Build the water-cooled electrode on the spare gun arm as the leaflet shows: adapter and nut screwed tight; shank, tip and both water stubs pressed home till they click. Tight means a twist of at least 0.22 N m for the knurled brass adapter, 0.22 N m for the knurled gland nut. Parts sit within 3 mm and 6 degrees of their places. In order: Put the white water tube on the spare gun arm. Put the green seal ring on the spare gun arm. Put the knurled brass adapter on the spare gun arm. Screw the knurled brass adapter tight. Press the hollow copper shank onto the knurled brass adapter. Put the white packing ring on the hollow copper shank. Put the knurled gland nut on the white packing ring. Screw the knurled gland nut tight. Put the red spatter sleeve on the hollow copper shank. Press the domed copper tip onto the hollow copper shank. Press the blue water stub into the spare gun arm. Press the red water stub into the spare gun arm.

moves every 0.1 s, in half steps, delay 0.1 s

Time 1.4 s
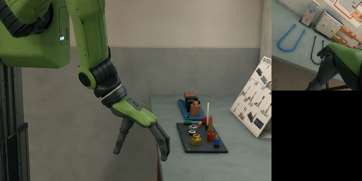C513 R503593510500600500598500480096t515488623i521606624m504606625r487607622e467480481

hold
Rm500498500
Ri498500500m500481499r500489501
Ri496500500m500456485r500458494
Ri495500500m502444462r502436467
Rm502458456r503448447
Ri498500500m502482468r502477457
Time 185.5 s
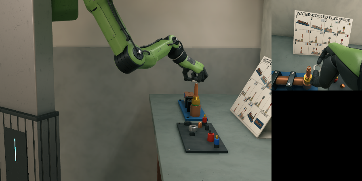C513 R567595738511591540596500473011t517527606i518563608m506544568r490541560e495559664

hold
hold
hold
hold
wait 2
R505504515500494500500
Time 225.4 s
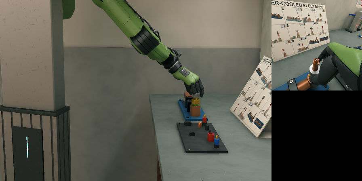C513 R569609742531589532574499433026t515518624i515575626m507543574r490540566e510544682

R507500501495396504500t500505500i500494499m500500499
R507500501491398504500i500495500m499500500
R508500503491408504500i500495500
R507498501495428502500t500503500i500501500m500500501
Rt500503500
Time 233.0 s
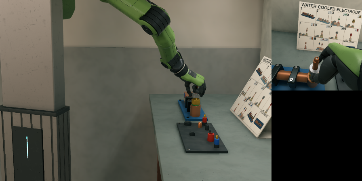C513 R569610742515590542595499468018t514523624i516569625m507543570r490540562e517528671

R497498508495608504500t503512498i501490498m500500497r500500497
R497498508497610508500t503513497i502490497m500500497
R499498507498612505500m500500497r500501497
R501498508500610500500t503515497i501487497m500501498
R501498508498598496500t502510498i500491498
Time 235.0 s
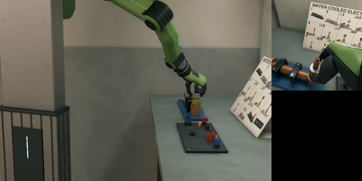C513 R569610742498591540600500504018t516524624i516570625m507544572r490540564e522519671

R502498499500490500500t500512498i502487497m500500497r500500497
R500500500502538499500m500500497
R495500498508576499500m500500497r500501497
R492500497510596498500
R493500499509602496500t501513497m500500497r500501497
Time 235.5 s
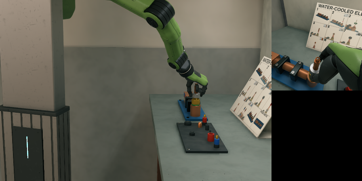C513 R569610742501591541600500498017t515524624i516568625m507543567r490540559e522520671

R493500503503606497500
R495500504496606502500
R496498506496608506500t502514497m500501498r500501499
R498498505496610506500
R501498506497610503500
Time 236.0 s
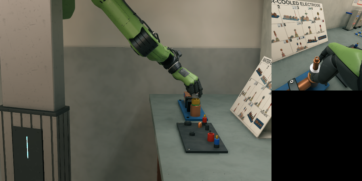C513 R569610743536590524554501416017t514524624i516569625m507544564r490542556e509548688

R501498506497610499500
R500498504498586495500t501506499i500494499
R500498500498544496500t500499500i500499500
R501498497499514498500t500498500i500501500
Rt500496500i500502500
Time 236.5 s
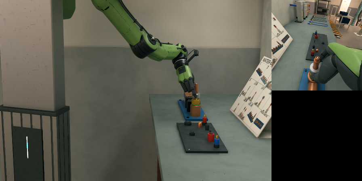C513 R568610744542590490478500403018t515525624i516571625m507544563r490542556e509552718

Rt500496500i500503500
hold
Rm500499503r500499502
R501500497500492500500t501499500i500501500m500499506r500499505
R500500496501480502500i500501500m500499508r500498507
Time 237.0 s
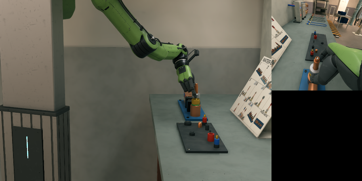C513 R569610743542590490476500403024t514520624i516574626m507544563r490542556e509552719

R501500493502452504500
R502500490500418504500t500499501m500500505r500499505
R502500490500396500500i499501500
R503500492502390495500t500499500m499501503
R502502495504390494500
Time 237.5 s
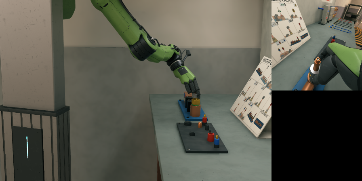C513 R569610742539591513532500405025t515518625i515575626m507543573r490540565e508551697

R503502497502394495500r500500501
R505500498502396499500t500502500i500498500
R507500501497394503500t501507499i501493499m500500499r500500499
R508500503492398506500t500505500i500494500m501500500r500501500
R508500503493408503500t500504500i500495500
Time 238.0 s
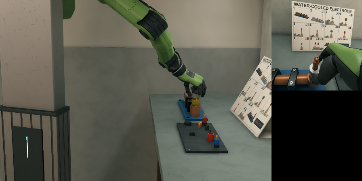C513 R569610742516590541594499466025t515519624i515575626m506544574r490540566e518526671

R507498501495428502500t499498500i499501500m500500501r500500501
Rt500503500i501495499m499500500r500500499
R500498500500506500500t500509498i501490497m500500497r500500497
R497500499504552500500t501514497i502485496
R495500498508584499500i501486497m500500497r500500497
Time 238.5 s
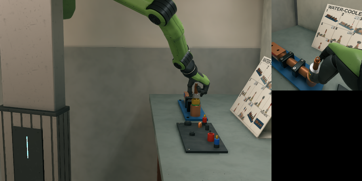C513 R569610742491592538598501522018t515523624i515570625m506544573r490541565e524516671

R493500499509600496500t502513497m500500497r500500497
R492500501506604495500m500500497
R493498503502606499500i502488497m500500497r500500497
R496498506497606503500m500500497
R498498505494606507500m500500497r500501497
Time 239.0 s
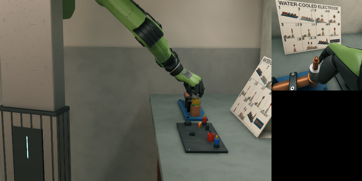C513 R569610742528589535579500438017t515523624i515568625m507544568r490541560e512540677

R499498507496606506500
R501498506499604503500m500500497r500501498
R501498506499590498500t502509498i501492498m500500499
R499498503499554498500t501502500i500498500m500500501r500500501
R502498499497516499500t500498500i500501500r500499501
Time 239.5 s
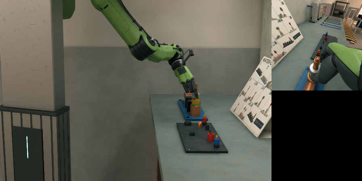C513 R568610743542591499497501400017t514524624i516569625m507544564r490542557e508553711

R502498495500490500500t500496500i500501500
R501498493501466502500t500495500i500502500
R505500491501432502500
R504500489500406500500i500503500m500500502r500500502
R504500489500396496500m500500505r500499505
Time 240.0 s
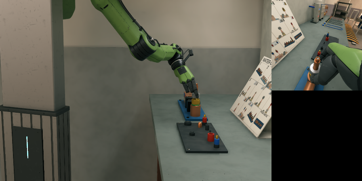C513 R569610743541591503507500400023t514520624i516572625m507544566r490541558e508553703

R503500492503394492500t501500501i500502500m500500506r500499506
R505502496504396494500m500500505r500500505
R505502498502398499500i500499500m500500504r500500504
R507500501497396503500t501506499i500494499m500500502r500500501
R507500501492396506500t501510498i501489498m500500497r500500498
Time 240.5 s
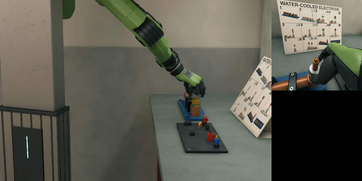C513 R569610742521590539590499456025t515519625i515574625m506544573r490540565e515533673

R508500503493408503500t500505500i499496500m500500501r500500501
R507498501496428502500t500499500i500501500r500500501
R504498498498464501500t499504500i500496500m500500501r500500501
R500500500500504500500t500510498i502490498m500500497r500500497
R498500501502548499500t500513497i501487497
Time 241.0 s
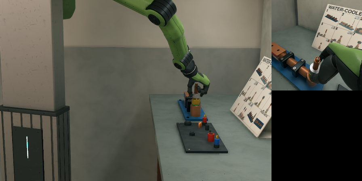C513 R569610742490592538597501525020t516522624i515571625m507543574r490540566e524515671

R495500498508580499500t501513497m500500497r500500497
R493500499509598496500t502515497i501487497m500500497r500500497
R494500501506606495500m500500497
R495500502502606499500m500500497r500500497
R495498504497606503500m500500497r500501497
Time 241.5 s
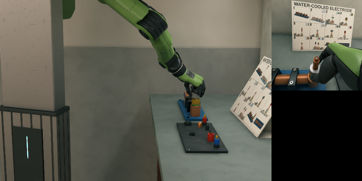C513 R569610742516590541594499466017t514523624i515568625m507543569r490540561e515533673

R498498505496606506500
R499498507496606506500t503515497m500500497r500501498
R501498506497604503500
R501500506497594499500t503510498i501491498
R499498503498558496500t501503500i501497500m500500501
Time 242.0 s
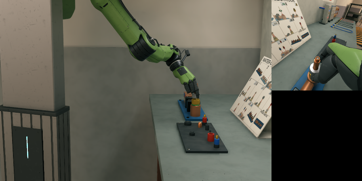C513 R569610743541591506514501401017t514524624i515569625m507544564r490541557e508553704

R502498499499522498500t500499500i500501500m500500502r500500501
R503500497500506500500t499497500i500501500
Rt500496500i500502500
Rt500496500i500503500
hold
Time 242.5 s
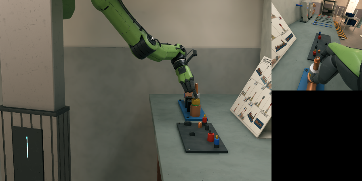C513 R569610743542591495487500401021t514521624i515571626m507544566r490541558e509553715

Rt501498500i500503500m500500504r500499503
R499498498500496500500m500500506r500499505
R498498496500486500500m500500506r500499506
R500500496501468502500m500500504r500500505
R504500494501436502500
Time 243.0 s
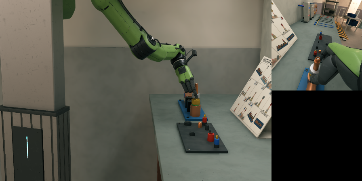C513 R569610743542591496490500401025t514518624i515575626m507543570r490540562e509553712

R503500492500408500500m499500502
R502500490500396496500
R503500492503394492500
R503500497504396494500
R504502498504398498500i500499500
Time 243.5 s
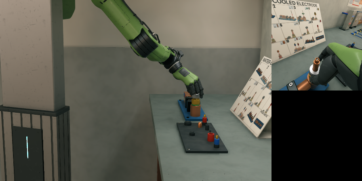C513 R569610742533590528566499425027t515517624i515575626m506543574r490540566e510545683

R507502501497396503500t500505499i500495499m500500499
R507500501492396506500t501510498i501490498m501500497r500500497
R508500503493406503500t500505500i499495500m501500500r500500501
R507498501496424502500t500498501i499498501m500500501r500500501
R504496500498460501500t499501500i500498500r500500501
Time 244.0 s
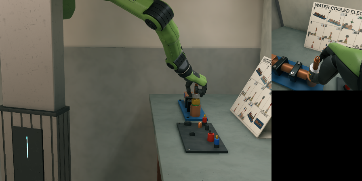C513 R569611742497592540600500508019t516523624i515570625m507543572r490540564e522519671

R500498500500496500500t500508498i501492498m500501498r500500498
R496500502502534499500t501513497i502488497m500500497r500500497
R494500501504564500500m500500497r500500497
R493498499508580499500t502512498m500500497r500500497
R493498499509586496500t503513498i501487497m500500497r500500497
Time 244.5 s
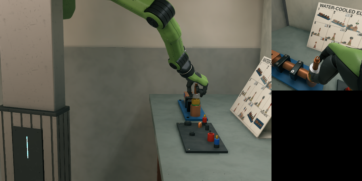C513 R569610742496592540600500509018t514523624i515569625m506543571r490540564e522519671

R495500502505586496500m500500497r500500497
R495500504502586499500i501488497m500500497r500500497
R496498506499588503500t503514497m500500497r500501497
R499498507495588504500
R499498507496584506500i502489497m500500497r500501498
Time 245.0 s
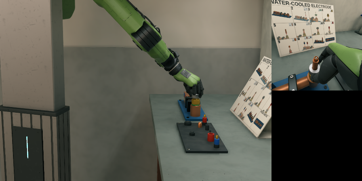C513 R569610742531590532572500430018t514523624i515568625m506544566r490541558e510543680

R499498507498578505500t503511498i502492498m500500498
R502498504497550503500t501503500i500497500m500500501r500500501
R503498501498520501500t500499500i499500500
R504498498500496500500t501497500i500501500
R503500497501478497500t501496500i500502499
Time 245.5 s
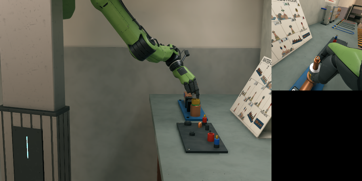C513 R568610743539592511526500404018t513523624i514570625m506543565r490541558e508552700

R504500494501450497500t501496500i500503500
R503500492502428495500i500502500
R503500492504416494500i500502500m500500503r500499503
R504500494505414496500t501499500i501502500m500500506r500499505
R505500498502414499500i500502500m500500506r500499505
